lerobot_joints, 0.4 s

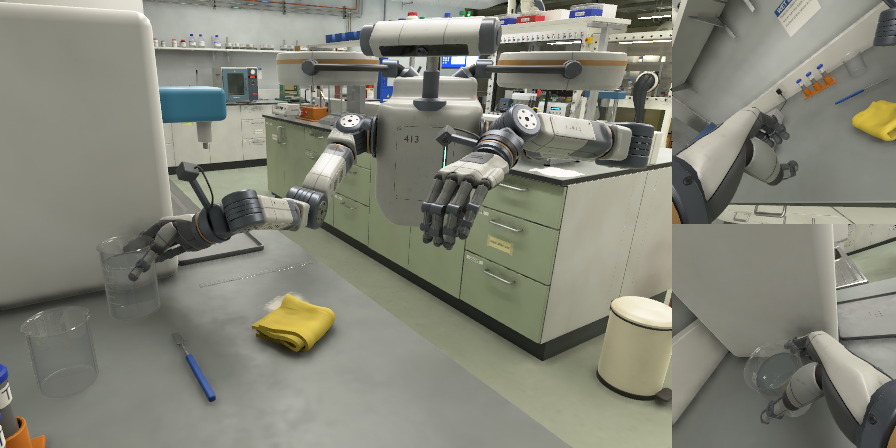R joints 57 10 -4 51 -55 -96 140, 578 -446 93, 54 -63 -56, -75 -66 1, 96, tips 15 -12 123, 21 105 124, 4 106 126, -13 106 121, -27 101 104. L joints 97 45 -86 101 60 -47 42, 567 63 185, 36 -18 -91, -81 42 -40, 36, tips 15 -21 124, 21 -72 125, 4 -73 125, -12 -73 122, -28 -75 110. Torso joints 554. Camera 1181 73 402, -92 -24 -32, -26 97 1
{"right_j1.pos": 57.0, "right_j2.pos": 10.0, "right_j3.pos": -3.7, "right_j4.pos": 51.5, "right_j5.pos": -55.2, "right_j6.pos": -96.3, "right_j7.pos": 140.1, "right_grip.pos": 100, "right_thumb_x.pos": 15.0, "right_thumb_y.pos": -12.4, "right_thumb_z.pos": 122.9, "right_index_x.pos": 21.1, "right_index_y.pos": 105.3, "right_index_z.pos": 124.3, "right_middle_x.pos": 3.7, "right_middle_y.pos": 106.4, "right_middle_z.pos": 125.6, "right_ring_x.pos": -12.9, "right_ring_y.pos": 106.5, "right_ring_z.pos": 121.2, "right_little_x.pos": -27.1, "right_little_y.pos": 101.1, "right_little_z.pos": 103.9, "left_j1.pos": 97.4, "left_j2.pos": 44.8, "left_j3.pos": -85.9, "left_j4.pos": 101.5, "left_j5.pos": 60.2, "left_j6.pos": -47.2, "left_j7.pos": 42.2, "left_grip.pos": 38, "left_thumb_x.pos": 15.1, "left_thumb_y.pos": -21.2, "left_thumb_z.pos": 124.1, "left_index_x.pos": 21.0, "left_index_y.pos": -72.2, "left_index_z.pos": 125.2, "left_middle_x.pos": 4.2, "left_middle_y.pos": -72.7, "left_middle_z.pos": 125.1, "left_ring_x.pos": -12.3, "left_ring_y.pos": -73.3, "left_ring_z.pos": 121.8, "left_little_x.pos": -28.1, "left_little_y.pos": -74.6, "left_little_z.pos": 109.7, "t1.pos": 553.7}

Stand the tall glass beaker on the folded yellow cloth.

{"right_j1.pos": 57.4, "right_j2.pos": 10.1, "right_j3.pos": -3.6, "right_j4.pos": 50.5, "right_j5.pos": -55.1, "right_j6.pos": -95.7, "right_j7.pos": 140.5, "right_grip.pos": 100, "right_thumb_x.pos": 15.0, "right_thumb_y.pos": -7.4, "right_thumb_z.pos": 123.9, "right_index_x.pos": 21.1, "right_index_y.pos": 101.4, "right_index_z.pos": 125.3, "right_middle_x.pos": 3.7, "right_middle_y.pos": 101.4, "right_middle_z.pos": 125.6, "right_ring_x.pos": -12.9, "right_ring_y.pos": 100.5, "right_ring_z.pos": 121.2, "right_little_x.pos": -28.0, "right_little_y.pos": 96.1, "right_little_z.pos": 106.9, "left_j1.pos": 97.4, "left_j2.pos": 44.8, "left_j3.pos": -85.9, "left_j4.pos": 101.5, "left_j5.pos": 60.3, "left_j6.pos": -47.2, "left_j7.pos": 42.2, "left_grip.pos": 38, "left_thumb_x.pos": 15.3, "left_thumb_y.pos": -21.1, "left_thumb_z.pos": 124.1, "left_index_x.pos": 21.0, "left_index_y.pos": -72.1, "left_index_z.pos": 125.2, "left_middle_x.pos": 4.2, "left_middle_y.pos": -72.2, "left_middle_z.pos": 125.0, "left_ring_x.pos": -12.3, "left_ring_y.pos": -73.1, "left_ring_z.pos": 121.7, "left_little_x.pos": -28.0, "left_little_y.pos": -74.5, "left_little_z.pos": 109.7, "t1.pos": 553.7}
